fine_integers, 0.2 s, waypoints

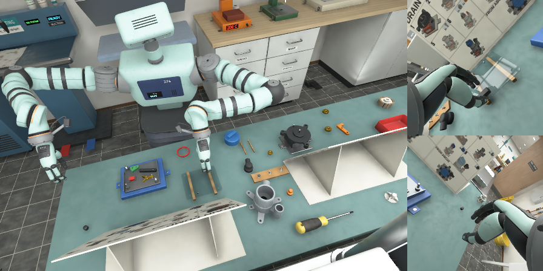R 528 -318 154, 0 0 -100, 99 17 0, 35, tips 12 16 105, 18 63 105, 3 63 106. L 498 153 52, 0 0 -100, -99 -15 0, 29, tips 13 -18 104, 18 -60 105, 3 -62 105. Base. Camera 973 164 738, -67 0 -74, 9 99 -8
52834,-31800,15379,20269,23990,-76,3511,1239,1557,10469,1795,6313,10522,326,6343,10557,49846,15274,5250,23852,-20428,-32,2947,1277,-1849,10442,1772,-5952,10545,324,-6160,10527,0,0,0

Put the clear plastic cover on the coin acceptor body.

52824,-31806,15376,20273,23994,-73,3504,1250,1530,10470,1791,6323,10520,329,6351,10554,49874,15192,5219,23856,-20429,-28,3005,1279,-1790,10443,1772,-6052,10545,321,-6107,10529,2,-4,-2
